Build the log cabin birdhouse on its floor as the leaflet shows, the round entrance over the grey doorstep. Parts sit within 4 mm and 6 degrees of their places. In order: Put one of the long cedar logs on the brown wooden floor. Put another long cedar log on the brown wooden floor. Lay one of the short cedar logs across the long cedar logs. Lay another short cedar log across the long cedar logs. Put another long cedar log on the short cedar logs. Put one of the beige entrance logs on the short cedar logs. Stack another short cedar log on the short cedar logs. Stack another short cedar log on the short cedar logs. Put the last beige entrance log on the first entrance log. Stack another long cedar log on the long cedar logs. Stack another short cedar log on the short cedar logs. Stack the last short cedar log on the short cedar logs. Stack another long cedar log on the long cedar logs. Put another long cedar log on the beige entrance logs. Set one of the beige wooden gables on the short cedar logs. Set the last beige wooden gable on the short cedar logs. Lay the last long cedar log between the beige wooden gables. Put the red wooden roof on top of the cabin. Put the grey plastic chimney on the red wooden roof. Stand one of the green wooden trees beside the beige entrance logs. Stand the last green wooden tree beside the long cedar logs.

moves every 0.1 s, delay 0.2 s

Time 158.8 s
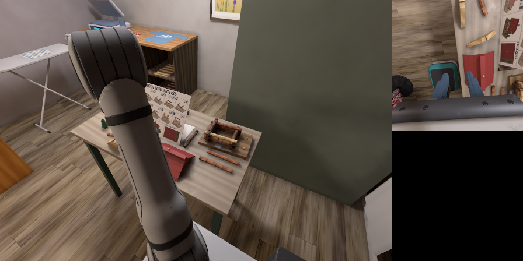C542 R424622397500600500552500585036e466528321 E441542

B509500498
B519500496
B523500494
B520500493
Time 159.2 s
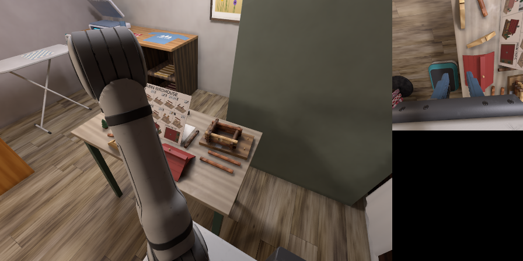C542 R424622397499600501552500585036e466528321 E441542

hold
hold
hold
hold
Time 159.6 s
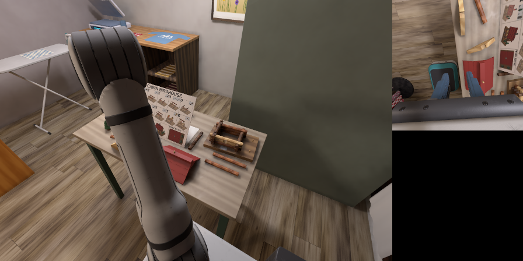C542 R425622397500600500552500585036e467528321 E441542

hold
hold
hold
hold
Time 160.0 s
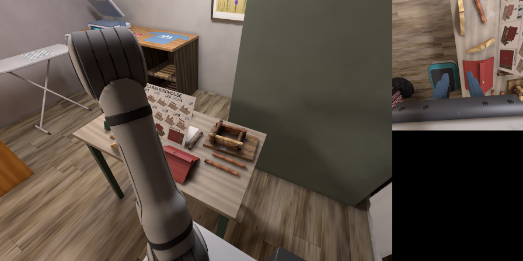C542 R424622397500600500552500585036e466528321 E441542

hold
hold
hold
B497500501
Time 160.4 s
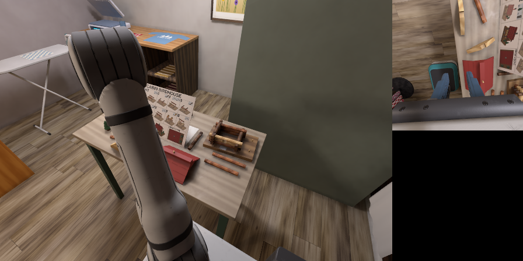C542 R424622397500600500552500585036e466528321 E441542

B488500502
B478500505
B476500506
B483500506
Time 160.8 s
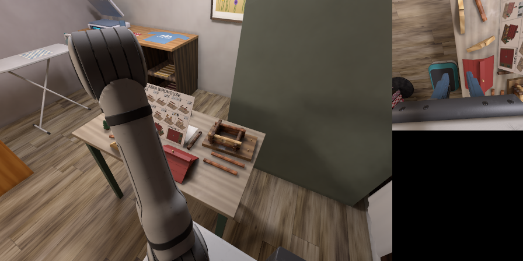C542 R425622397500600500552500585036e466528322 E441542

hold
hold
hold
hold
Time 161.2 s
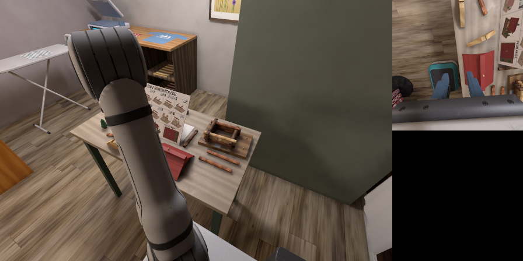C542 R424622397500600501552500585036e466528321 E441542

hold
hold
hold
hold
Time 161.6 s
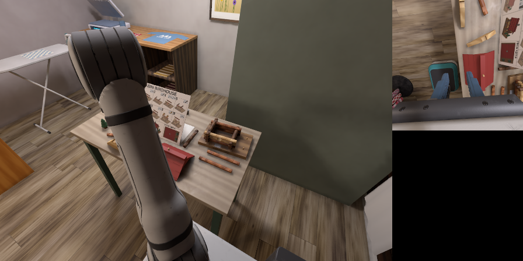C542 R424622397500600501552500585036e466528321 E441542

hold
B503500499
B511500498
B520500496
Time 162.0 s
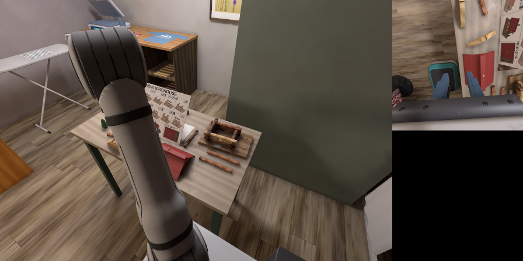C542 R424622397500600500552500585036e466528321 E441542

B523500494
B518500493
hold
hold
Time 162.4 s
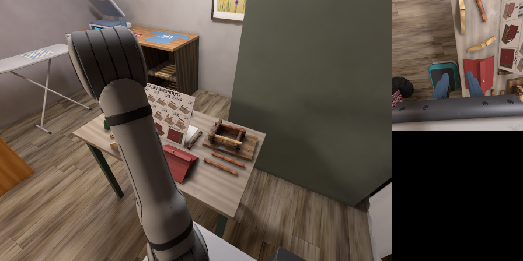C542 R425622397500600500552500585036e468528320 E441542

hold
hold
hold
hold
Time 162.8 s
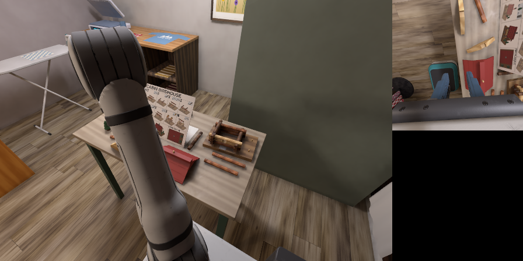C542 R424622397500600501552500585036e466528321 E441542

hold
hold
hold
hold
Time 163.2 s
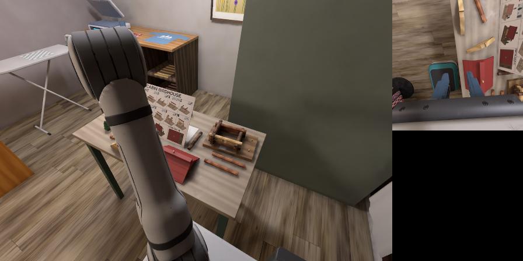C542 R424622397500600501552500585036e466528321 E441542

B500500500
B495500495
B485500486
B477501475
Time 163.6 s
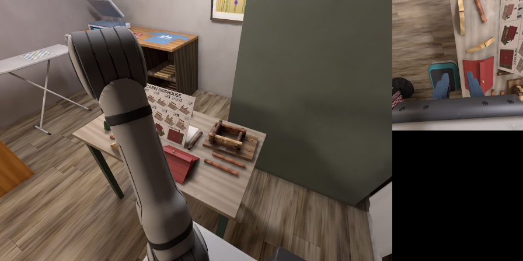C542 R424622397500600500552500585036e466528321 E441542

R504498498 B477500470
B486500474
hold
hold
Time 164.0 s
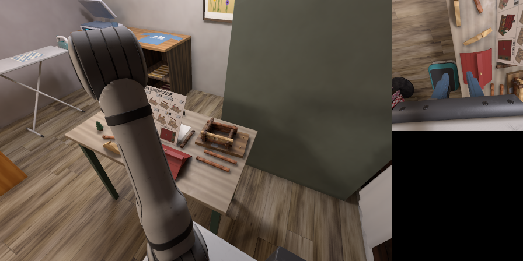C542 R424621397499600501552500585036e464528322 E441542

hold
hold
R501499500
hold
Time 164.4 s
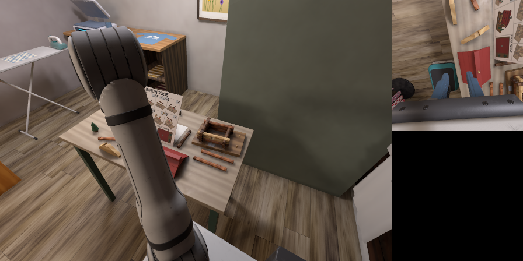C542 R425622397500600500552500585036e466528322 E441542

R499500500
hold
hold
hold
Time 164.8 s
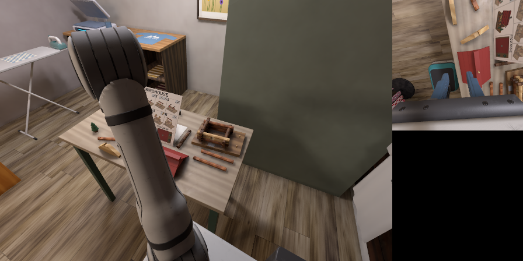C542 R424622397500600500552500585036e466528321 E441542

B502500501
B508500505
B517500512
B522500518
B520500521
